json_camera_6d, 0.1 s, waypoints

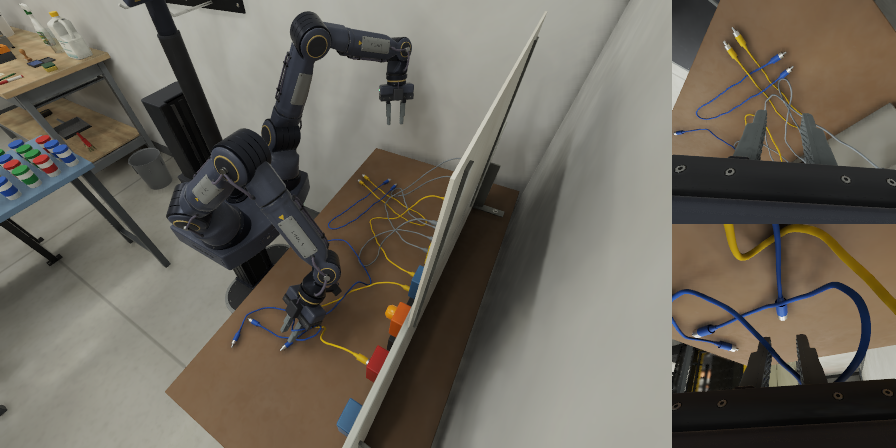R -124 288 801, -45 83 34, 63 56 -53, 25. L 213 -371 1087, 7 84 53, 100 -6 -2, 34. Base. Camera 1652, -6 -65 -76
{"right": {"position": [-0.124, 0.288, 0.801], "rotation": [0.630, 0.029, 0.776, 0.631, 0.562, -0.534], "gripper": 0.025}, "left": {"position": [0.213, -0.371, 1.087], "rotation": [-0.015, -0.532, 0.847, 0.998, -0.064, -0.022], "gripper": 0.034}, "base": [0.000, 0.000, 0.000]}

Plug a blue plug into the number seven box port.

{"right": {"position": [-0.125, 0.287, 0.800], "rotation": [0.634, 0.034, 0.773, 0.626, 0.564, -0.538], "gripper": 0.025}, "left": {"position": [0.212, -0.371, 1.087], "rotation": [-0.007, -0.531, 0.847, 0.998, -0.055, -0.026], "gripper": 0.034}, "base": [0.000, 0.000, 0.000]}
